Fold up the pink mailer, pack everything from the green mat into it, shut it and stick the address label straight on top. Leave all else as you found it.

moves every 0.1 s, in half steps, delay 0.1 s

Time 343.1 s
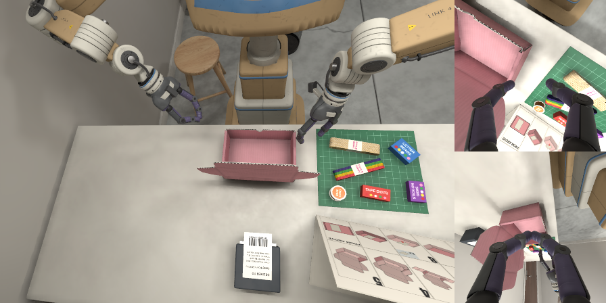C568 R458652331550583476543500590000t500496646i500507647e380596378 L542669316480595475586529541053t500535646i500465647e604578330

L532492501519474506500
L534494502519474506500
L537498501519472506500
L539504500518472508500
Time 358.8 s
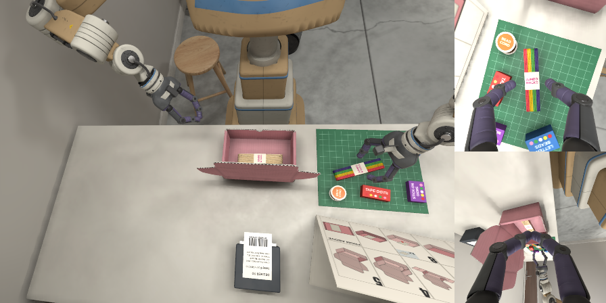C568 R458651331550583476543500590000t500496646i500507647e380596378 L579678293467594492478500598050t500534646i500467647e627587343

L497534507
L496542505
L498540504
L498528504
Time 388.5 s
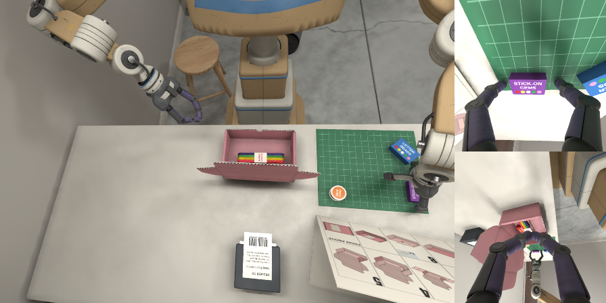C568 R458651331550583476543500590000t500496646i500507647e380596378 L613690277531595492513504599082t500550646i500452647e596596330

Li500505500
Lt500496500i500505500
Li500505500
Lt500501500i500505500
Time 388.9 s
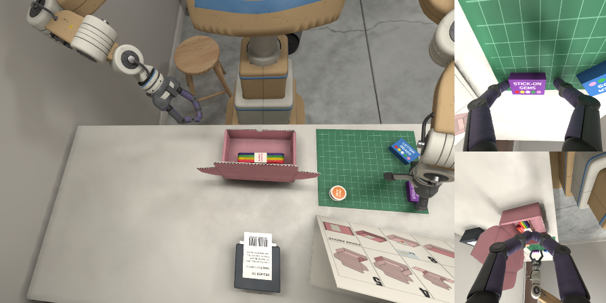C568 R458651331550583476543500590000t500496646i500507647e380596378 L613690277531595492513504599074t500548646i500458647e596596330

Li500505500
Li500505500
Li500505500
Li500505500
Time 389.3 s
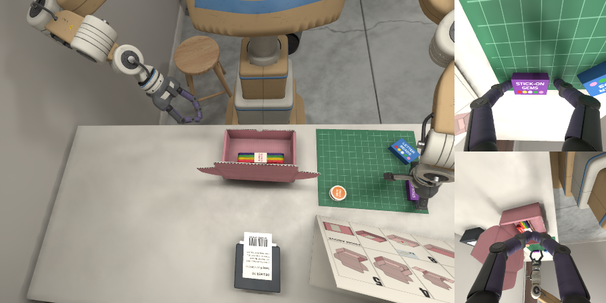C568 R458651331550583476543500590000t500496646i500507647e380596378 L613690277531595492513504599070t500549646i500463647e596596330

Li500505500
Li500505500
Li500505500
Li500505500
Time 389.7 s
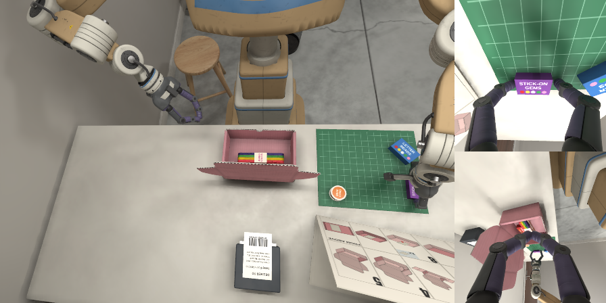C568 R458651331550583476543500590000t500496646i500507647e380596378 L613690277531595492513505599064t500549646i500468647e596596330

Li500505500
Li500505500
Li500505500
Li500505500
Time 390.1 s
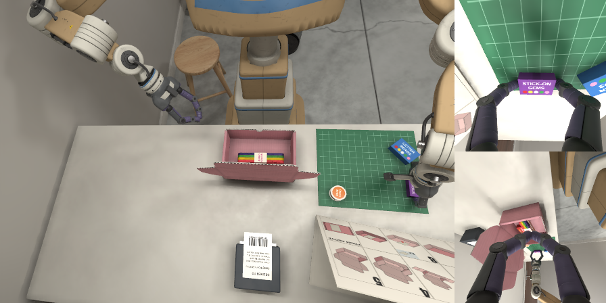C568 R458651331550583476543500590000t500496646i500507647e380596378 L613690277531595492513505599059t500549646i500474647e596596330

Lt500495501i500504499
Lt500489500i500510497
Lt500484499i500517494
Lt500483499i500519494
Lt500483499i500520494
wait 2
L495480502i500519493
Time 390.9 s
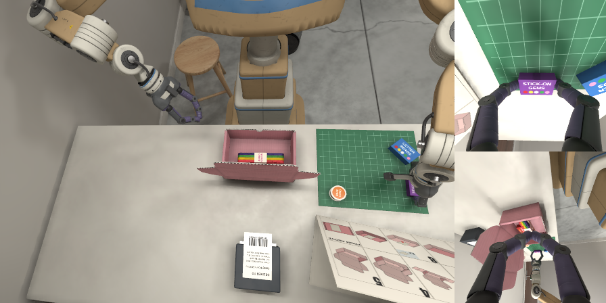C568 R458651331550583476543500590000t500496646i500507647e380596378 L613690277531595492512504599054t500547646i500476646e596596330

L490462502
L480452506498508499500
L468454514500516500500
L459460519500526500500
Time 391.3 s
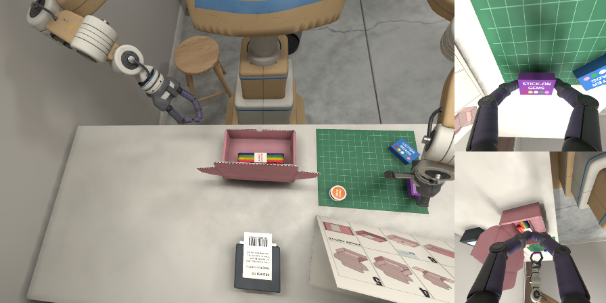C568 R458651330550583476543500590000t500496646i500507647e380596378 L611684277530595491514505599054t500546646i500476647e601592330

L451466522500532500500e523466503
L442472527502536501500
L440478528502536501500
L438480527502536501500
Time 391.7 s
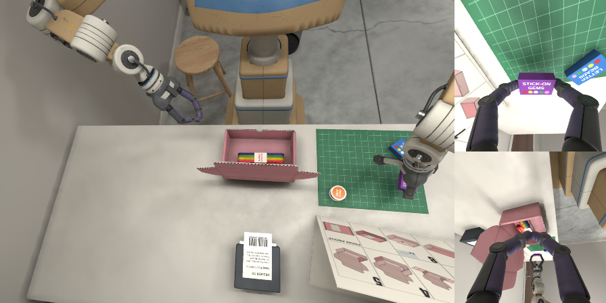C568 R458651331550583476543500590000t500496646i500507647e380596378 L600677280528595484535505594054t500546646i500476647e607584331

L438480523502534501500
L437482520502536501500
L442484518500536500500
L444488519499536502500
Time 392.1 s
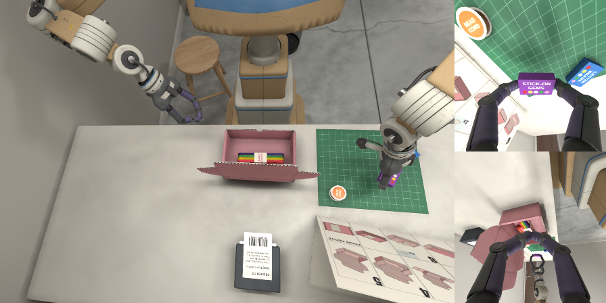C568 R458651331550583476543500590000t500496646i500507647e380596378 L587674285523595478557505582054t500546646i500476647e607582331

L446494520501534503500
L444494519502534501500
L443494521500536500500e479492493
L442490523500536500500
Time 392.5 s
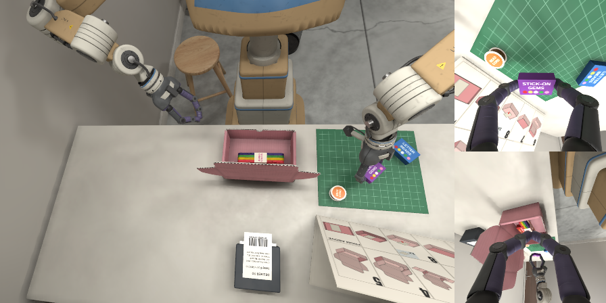C568 R458651331550583476543500590000t500496646i500507647e380596378 L575673288517595473576505565054t500546646i500476647e605581330

L442490523502536501500
L444490524502536501500
L445490522499536502500
L443490521499536502500
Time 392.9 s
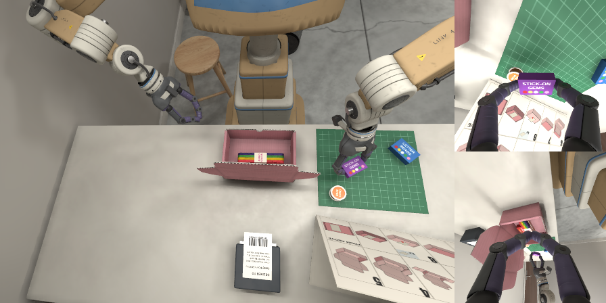C568 R458652331550583476543500590000t500496646i500507647e380596378 L563671293510595470590505543054t500546646i500476647e601579329

L439490519502534501500
L436492518502534501500
L432492516500532500500
L426494516500532500500e447494492
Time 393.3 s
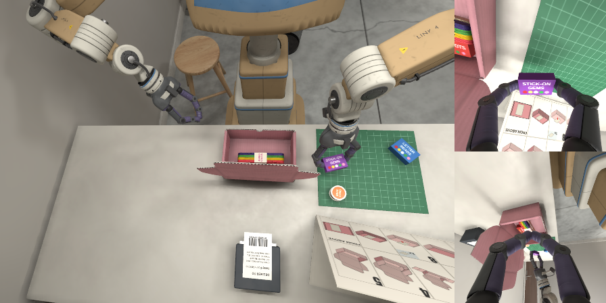C568 R458651331550583476543500590000t500496646i500507647e380596378 L550670296501595469598505520054t500546646i500476647e596579328

L419492515499528502500
L413494510499526502500
L410498507499524502500
L411504503500516500500
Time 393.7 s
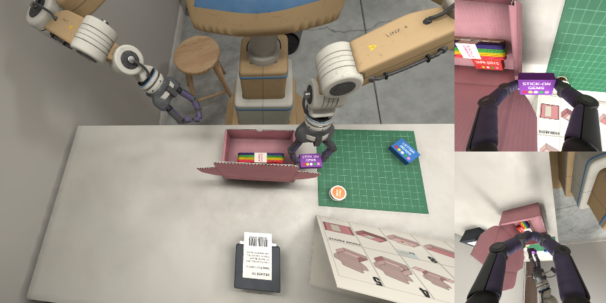C568 R458652331550583476543500590000t500496646i500507647e380596378 L533669299495595469600505499054t500546646i500476647e585578326

L412506501
L417510496
L430516491
L449526491
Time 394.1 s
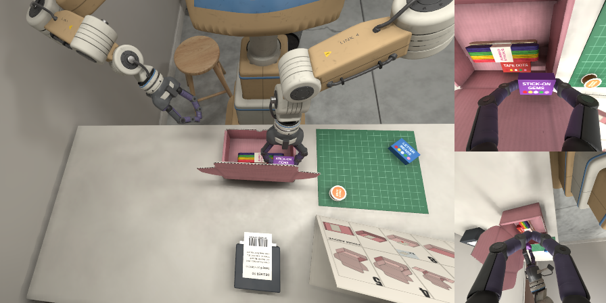C568 R458652331550583476543500590000t500496646i500507647e380596378 L515671298493595470600505492054t500546646i500476647e568581328

L467530495
L485522500
hold
L504498502
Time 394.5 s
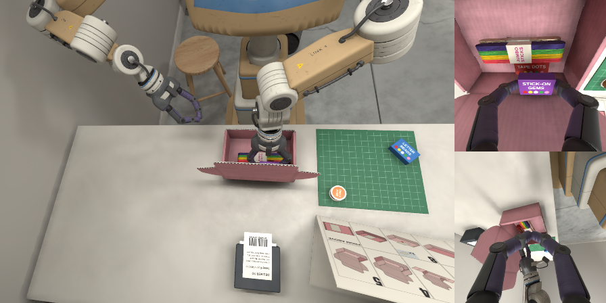C568 R458652331550583476543500590000t500496646i500507647e380596377 L506676297493595470600505492054t500546646i500476647e559586330

hold
L502498501
L498504504
L495512507
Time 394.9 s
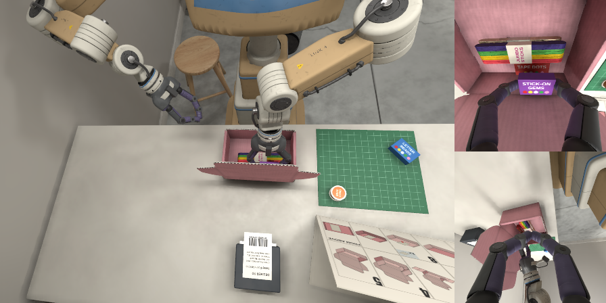C568 R458651331550583476543500590000t500496646i500507647e380596378 L506677297493595470600505492054t500546646i500476647e559586330

L492520508497500501500
L492524508
L497524507
L500518504e489508506
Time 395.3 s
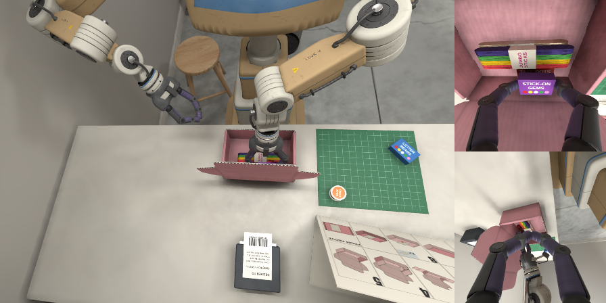C568 R458652331550583476543500590000t500496646i500507647e380596378 L505681298493595469600505492054t500546646i500476647e557589331

hold
hold
hold
L504498502
hold
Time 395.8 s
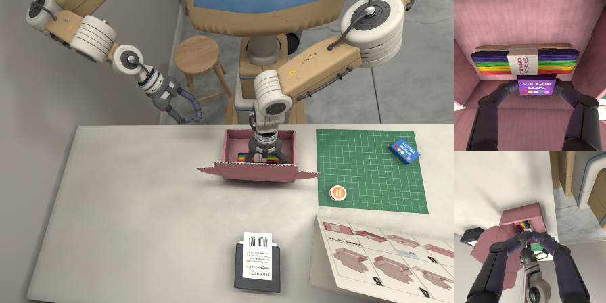C568 R458652331550583476543500590000t500496646i500507647e380596377 L504683298492595469600505492054t500546646i500476647e556590332

L504504502
L504508502
L501510503
L501510503
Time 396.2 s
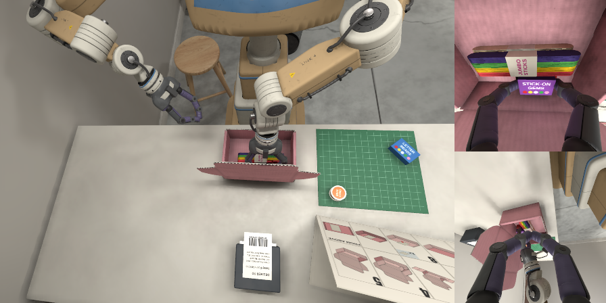C568 R458651331550583476543500590000t500496646i500507647e380596377 L505685298492595469600505492054t500546646i500475647e556591332

L503496503
hold
hold
hold
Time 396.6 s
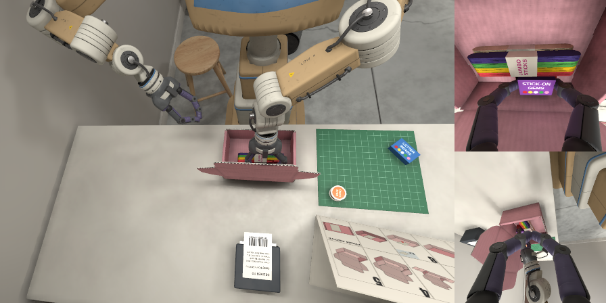C568 R458652330550583476543500590000t500496646i500507647e380596377 L504685298493595469600505492054t500546646i500475646e555591332

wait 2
Lt500493500i500510498
Lt500499500i500501500
Lt500502500i500498500
Lt500504500i500496500
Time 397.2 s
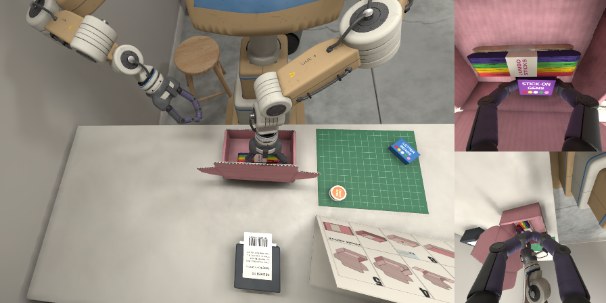C568 R458652331550583476543500590000t500496646i500507647e380596377 L504685298493595469600505492055t500546646i500474647e556591332

Lt500510500i500484499
Lt500518500i500471499
Lt500511500i500476500
Lt500501500i500487500
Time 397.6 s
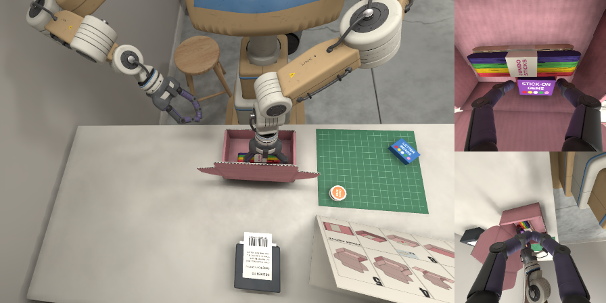C568 R458652331550583476543500590000t500496646i500507647e380596377 L504685298493595469600505492082t500558646i500459647e556591332

Lt500493500
Lt500493500
hold
hold
L505484504
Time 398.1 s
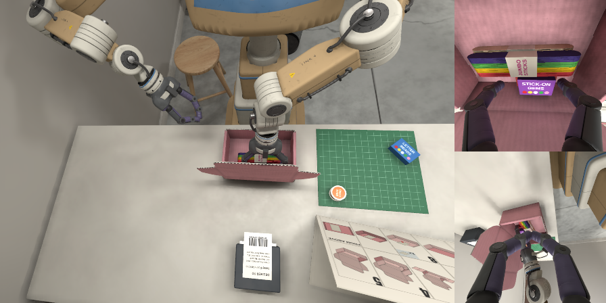C568 R458652331550583476543500590000t500496646i500507647e380596378 L504685298492595469600505492092t500555646i500447647e556591332

L506464507
L513448510
L522442514501500498500
L536446518503502497500
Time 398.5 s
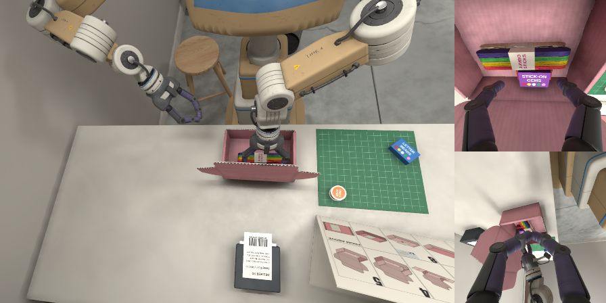C568 R458652331550583476543500590000t500496646i500507647e380596378 L506678299492595469600505492092t500555646i500447647e558587331

L554454521505504493500
L571466522506508492500
L580478522506512492500
L588488519507516494500e576480490
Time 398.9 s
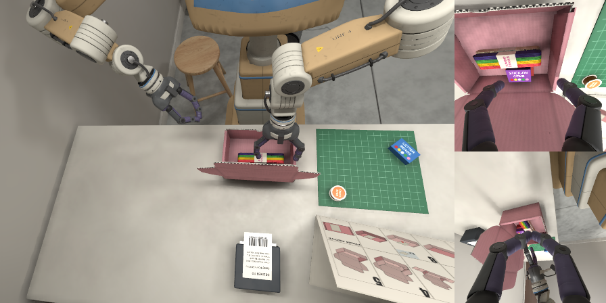C568 R458652331551583476543500590000t500496646i500507647e380596378 L517670303495596471599502488092t500555646i500447647e568580328

L594494515506520496500
L598498510507524499500
L597498507507526499500
L598498506505526498500
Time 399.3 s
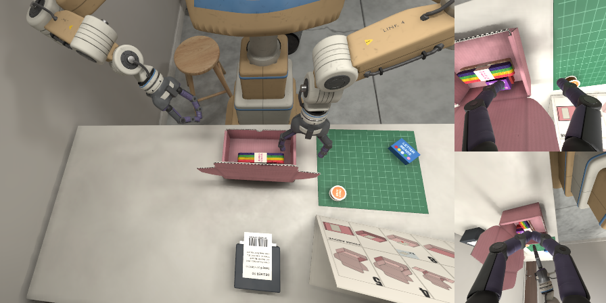C568 R458651331550583476543500590000t500496646i500507647e380596378 L536669305493597476596501473092t500555646i500447647e586577326

L594498508505524498500e590488519
L596502511505524498500
L594508508503524497500
L593514508503524499500
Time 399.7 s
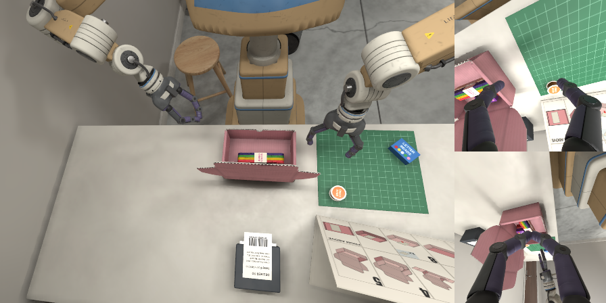C568 R458651331550583476543500590000t500496646i500507647e380596378 L555669307490598481590500457092t500555646i500447647e606575330

L593512508500524500500
L594510508500524500500
L593510506500524500500
L592510503500524500500e560500548
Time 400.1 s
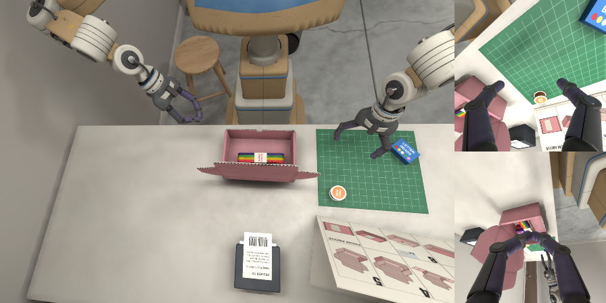C568 R458651331550583476543500590000t500496646i500507647e380596378 L574672308487598483582501442092t500555646i500447647e624576339

L589510506500524500500
L585508506500524500500
L586510507500524500500
L580508507498522499500
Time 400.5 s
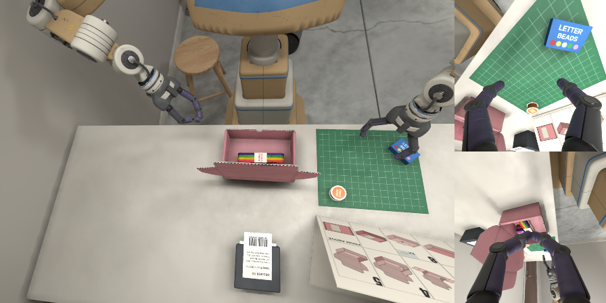C568 R458651331550583476543500590000t500496646i500507647e380596378 L592675309484598486570501429092t500555646i500447647e636577350

L582508507499524497500
L574510506499522497500
L566510505500518500500
L544508504500510500500
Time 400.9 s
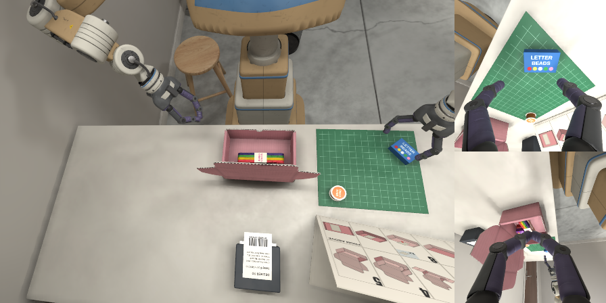C568 R459651331550583476543500590000t500496646i500507647e380596378 L608677310482598488558500419092t500555646i500447647e642578358

L521502502
hold
hold
hold
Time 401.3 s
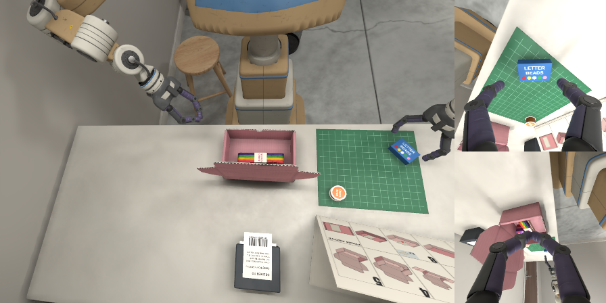C568 R459651331550583476543500590000t500496646i500507647e380596378 L612678310482598489556501417092t500555646i500447647e643579360

hold
hold
L497496501
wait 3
L502506501
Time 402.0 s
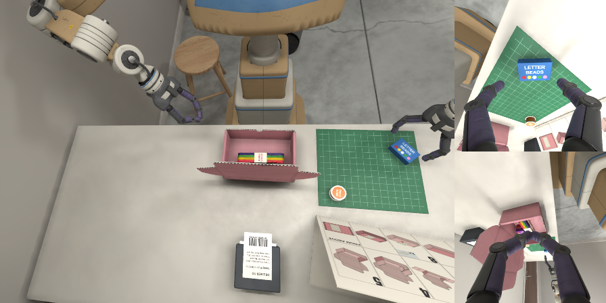C568 R459651331550583476543500590000t500496646i500507647e380596378 L612678310482598489556501417092t500555646i500447647e643578360

L504518500
L506532496
L505540493498502499500
L505538493
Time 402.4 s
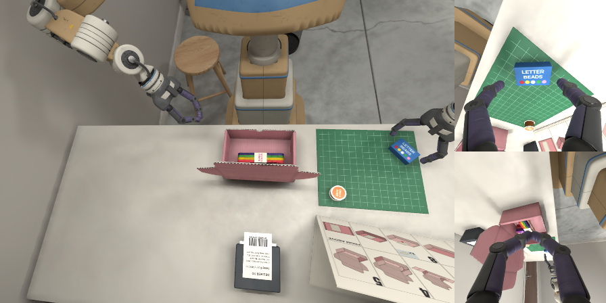C568 R459651331550583476543500590000t500496646i500507647e380596378 L613683309482598489556501417092t500555646i500447647e642580358

L505528498
L504512502
hold
hold
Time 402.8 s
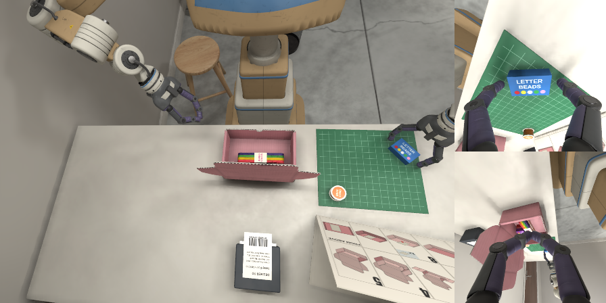C568 R459651331550583476543500590000t500496646i500507647e380596378 L614688308482598488555500417092t500555646i500447647e641583356

Lt500497500i500504500
hold
Li500504500
L499498502t500497500i500504500
Lt500497500i500504500
Lt500497500i500505500
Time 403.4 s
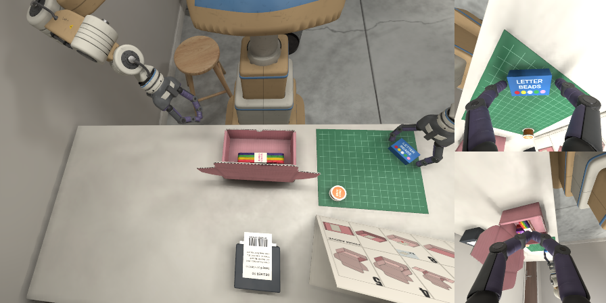C568 R459651331550583476543500590000t500496646i500507647e380596378 L614689308482598488555500417083t500551646i500452647e641583356

Lt500497500i500505500
Lt500497500i500505500
Lt500497500i500505500
Lt500497500i500505500
Lt500497500i500505500
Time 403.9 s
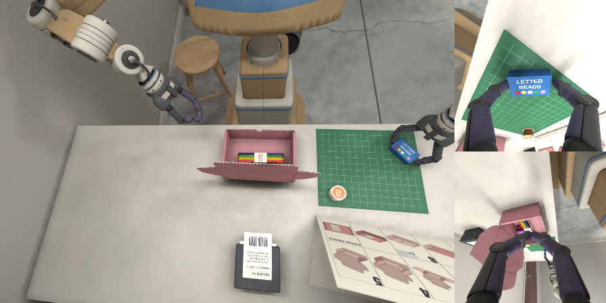C568 R459651331550583476543500590000t500496646i500507647e380596378 L614689308482598488555500417073t500547646i500458647e641583356

Lt500497500i500505500
Lt500500501i500500499
Lt500495500i500507499
Lt500489499i500515498
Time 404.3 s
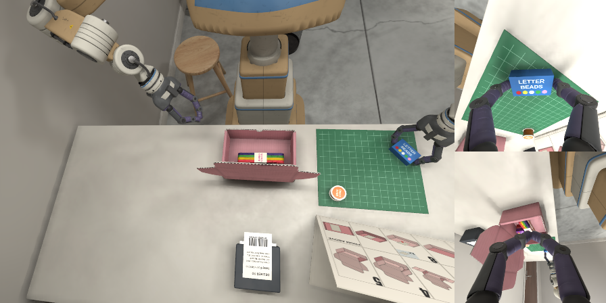C568 R459651331550583476543500590000t500496646i500507647e380596378 L614689308482598488555500417068t500545647i500460647e641583356

Lt500485498i500521496
hold
Lt500485498i500522496
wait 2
L495478502
L486458503
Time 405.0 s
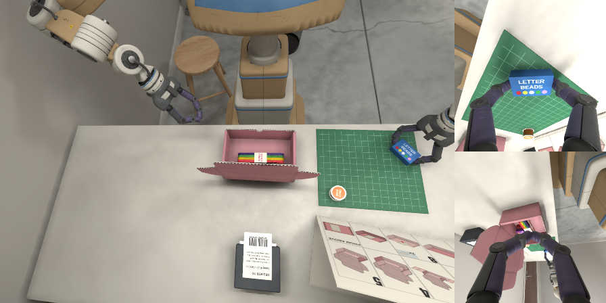C568 R459651331550583476543500590000t500496646i500507647e380596378 L614689308482598488555500417064t500543646i500462646e641583356

L471446502500494500500
L455448504500486500500
L435452504500478500500
L419458506500474500500
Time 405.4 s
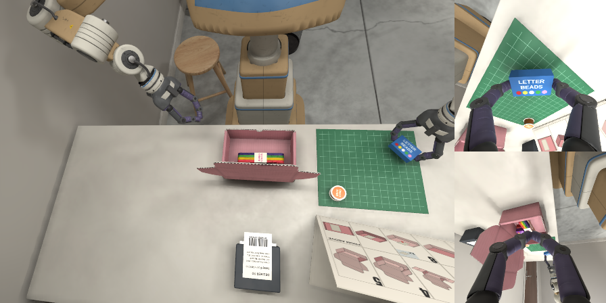C568 R459651331550583476543500590000t500496646i500507647e380596378 L609680309483598487559500419064t500543646i500462646e642580357

L411466509500472500500
L409472513500472500500
L407480514502472501500
L404484515502470501500
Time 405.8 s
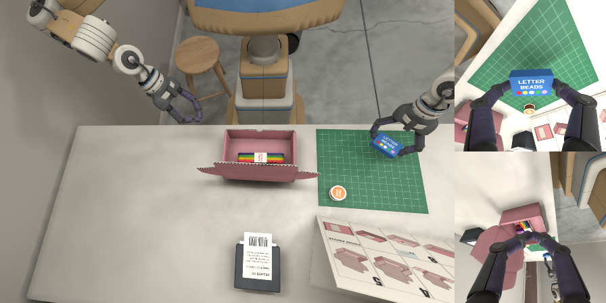C568 R458651331550583476543500590000t500496646i500507647e380596378 L592673310486598484573499432064t500543646i500462646e638578352

L403488512502468501500e434494436
L406488511500470500500
L403486512500470500500
L405484513499470502500
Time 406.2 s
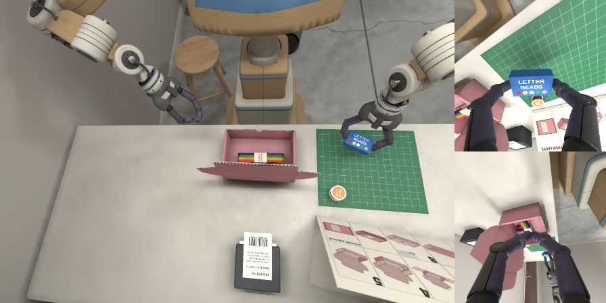C568 R458652331550583476543500590000t500496646i500507647e380596378 L572671312490598482586499449064t500543646i500462646e625577340

L402488514499468502500
L401490516502470501500
L402490514502474501500e389494465
L405490513500478500500
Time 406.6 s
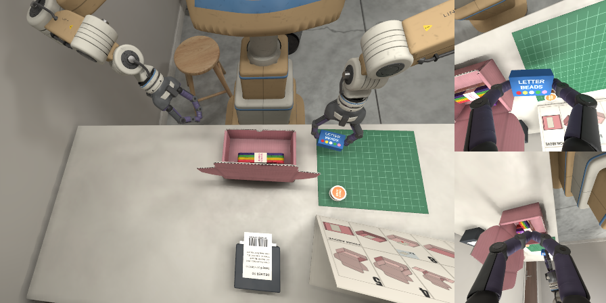C568 R458651331550583476543500590000t500496646i500507647e380596378 L552669314493598480595500468064t500543646i500462646e605577330

L406492511499482502500e387482484
L407496514499482502500
L405498513499482502500
L406502511500482500500
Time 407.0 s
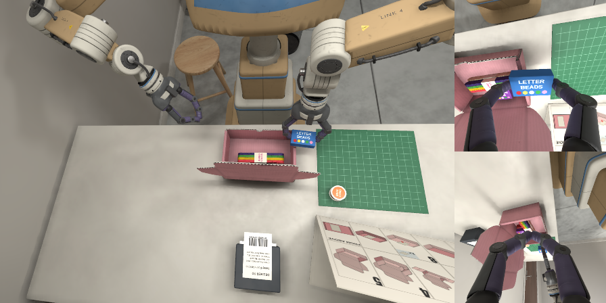C568 R458651331550583476543500590000t500496646i500507647e380596378 L532668316496598479598500482064t500543646i500462646e582575326

L411504509500488500500
L418506508499494502500
L430508506e428508519
L442508508
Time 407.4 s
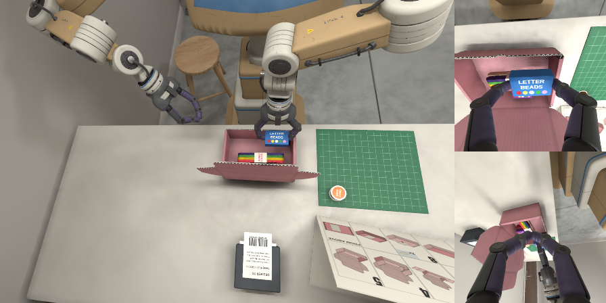C568 R458652331550583476543500590000t500496646i500507647e380596378 L513669318498598480600500491064t500543646i500462646e563578329

L466504507
L489498504
L502498501
hold
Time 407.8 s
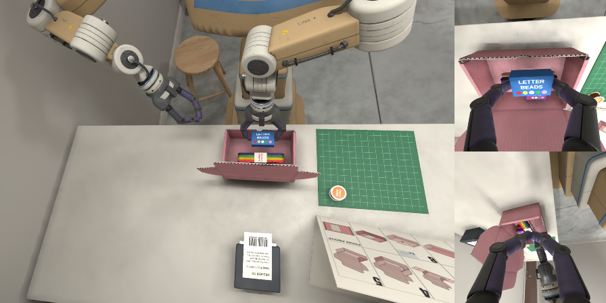C568 R458651331550583476543500590000t500496646i500507647e380596377 L505671319498598479600500492064t500543646i500462646e555579331

hold
L504508502498498499500
L504520502
L505534504
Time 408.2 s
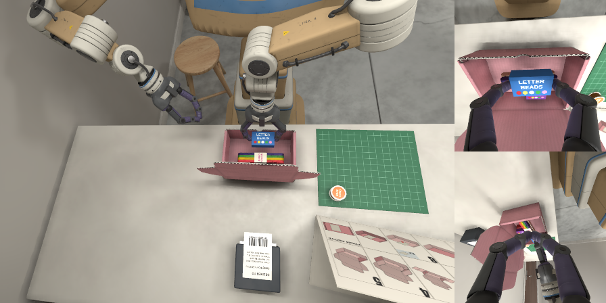C568 R458652331550583476543500590000t500496646i500507647e380596377 L505671318498598479600500492064t500543646i500462646e554579331

L504544506
L504550506
L502546505
L502538505
